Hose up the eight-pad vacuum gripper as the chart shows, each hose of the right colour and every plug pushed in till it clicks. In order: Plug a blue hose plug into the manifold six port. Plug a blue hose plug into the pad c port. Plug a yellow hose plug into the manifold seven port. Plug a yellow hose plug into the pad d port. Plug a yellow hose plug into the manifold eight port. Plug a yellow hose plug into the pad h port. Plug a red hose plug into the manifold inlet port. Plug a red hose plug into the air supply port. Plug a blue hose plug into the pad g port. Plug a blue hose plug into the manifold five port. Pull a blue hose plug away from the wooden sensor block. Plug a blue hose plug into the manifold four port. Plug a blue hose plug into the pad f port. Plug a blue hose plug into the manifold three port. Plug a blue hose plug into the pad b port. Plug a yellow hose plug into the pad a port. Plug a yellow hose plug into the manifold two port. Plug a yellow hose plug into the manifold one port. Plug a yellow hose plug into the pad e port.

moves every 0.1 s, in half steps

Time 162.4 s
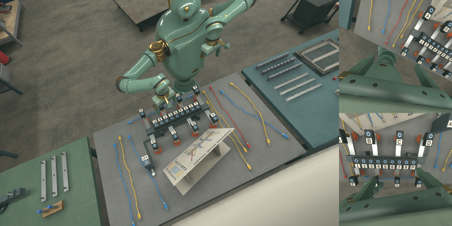C560 R470700371499600501421500439110e410674400 L537679437499600499421499439110e587626488

R500498500500500500460 L500500500500500500460
R503500500500498500460 L500528497507498505460
R506502500500496500460 L503572492515494513460
R509502498501494501460 L505602485521490516460
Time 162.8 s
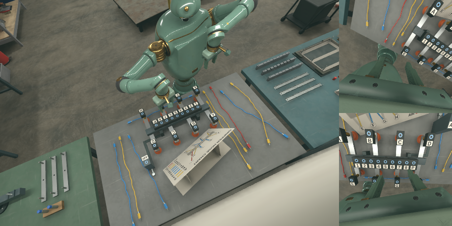C560 R471700371499600501422500438049e411674400 L537689435492599507423498437041e588631485

R510502496501492501500 L508608482522490518500
R507502496501492501500e504494496 L508606485520490519500
R507502499501494501500e503492497 L510606491520490519500
R506500500500496500500 L510576496515494513500
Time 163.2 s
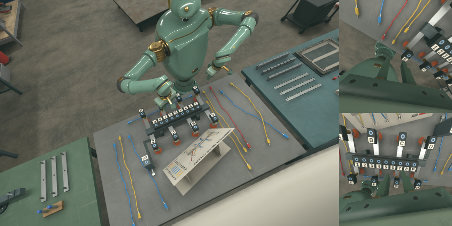C560 R473701371498600502425500434031e413673399 L540712432478595522428499431030e593649477

R503500500500498500500 L506534497
L500504500499498501500
hold
L500498503500500500500
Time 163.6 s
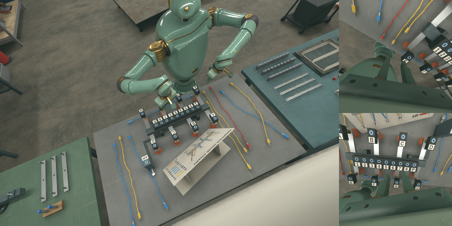C560 R473701371498600502425500433031e413673399 L540714432476595522428498430030e595653476

hold
hold
B500499500
B500495499
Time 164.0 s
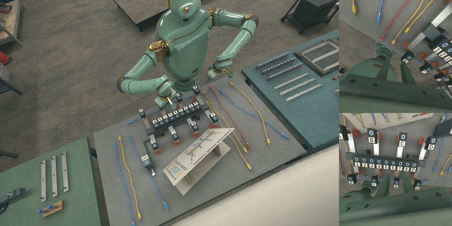C560 R473701370498600502425499433031e413673399 L540714432476595522428499430030e594653476

B500491497
B500487496
B500482495
B500477494
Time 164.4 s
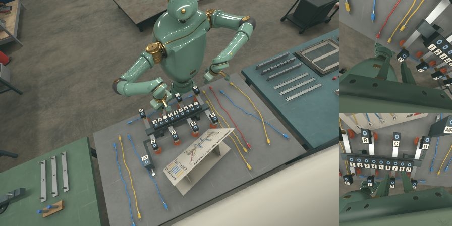C560 R466701367498600502425499434031e407673396 L533714427477595523427499431030e589653471

B500473493
B501469492
B501466491
L499500499 B500463490
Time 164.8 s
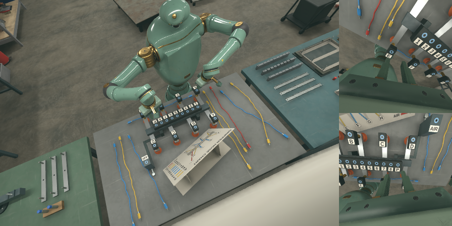C560 R451701359498600502423500436031e394673390 L520714417477595523426499433030e578653461

B500459489
B500456488
B500453488
B500450487
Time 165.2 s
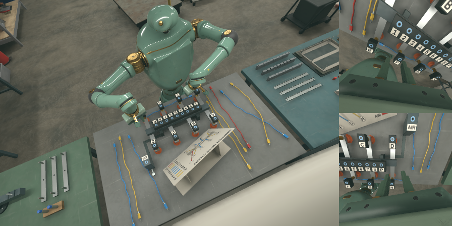C560 R433701350498600502421500439031e375673382 L504714406478595524423499436030e561653446

B500449487
B500448486
B500447486
B500446486
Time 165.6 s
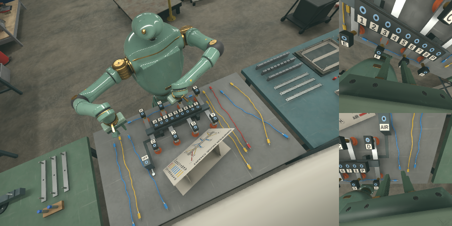C560 R405701337498600502418500443031e351673374 L478714391479595525421499439030e540653430

B500445485
B500446485
B500447486
B500447486
